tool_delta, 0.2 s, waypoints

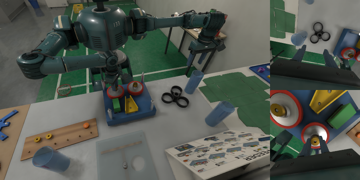R -117 559 505, 1 100 0, -33 0 -94, 27. L 329 401 546, 0 100 0, -97 0 -26, 60. Base. Camera 693, 1 76 65, 100 -1 0

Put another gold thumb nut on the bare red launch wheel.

R498501502500499601494 L500500501500500499500 B500500500
